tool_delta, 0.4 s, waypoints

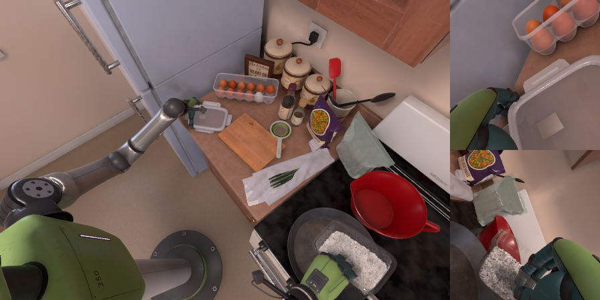R 234 653 -22, 64 77 2, 46 -41 79, 0, tips 16 40 124, 22 53 125, 4 53 125, -13 53 122, -27 59 109. L -206 819 603, 1 100 1, -15 1 -99, 96, tips 14 17 120, 21 -114 120, 4 -111 122, -12 -107 121, -28 -105 102. Camera 830, -7 89 45, 100 8 0

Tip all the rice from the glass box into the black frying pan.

R482495509502484490501t501538478i498477488m500490495r501494497l500499500 L499501501499500500499t500502499i500499499m500499499r500499499l500498499
